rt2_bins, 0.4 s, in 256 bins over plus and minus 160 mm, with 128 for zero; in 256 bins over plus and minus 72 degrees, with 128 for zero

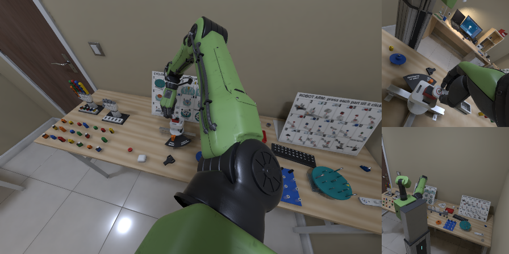R 447 -431 187, 6 1 -100, -21 98 0, 17, tips 15 31 123, 23 62 125, 6 63 124, -10 42 59. Base. Head -58 50. Camera 90 -65 673, 34 -54 -77, -85 -53 0

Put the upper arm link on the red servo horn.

0 128 128 128 128 128 128 142 127 118 129 128 134 129 128 134 129 128 127 132 128 128 128 128 128
